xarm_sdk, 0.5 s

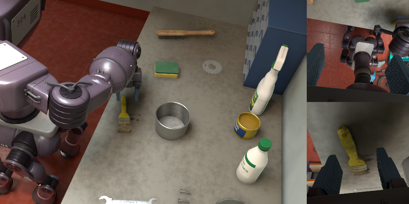R 569 -64 47, 11 -33 -94, 95 31 0, 54. L 594 152 379, 0 0 -100, 0 -100 0, 94. Camera 786 -843 959, -10 65 -76, 96 25 9
right.set_servo_cartesian([568.8, -64.2, 47.5, 179.9, 20.2, 108.2])
right.set_gripper_position(491)
left.set_servo_cartesian([593.7, 152.0, 379.0, 180.0, 0.0, 0.0])
left.set_gripper_position(850)

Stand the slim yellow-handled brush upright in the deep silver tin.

right.set_servo_cartesian([565.8, -97.6, 30.9, 179.8, 19.8, 105.0])
left.set_servo_cartesian([593.9, 151.7, 378.9, 180.0, 0.0, 0.0])
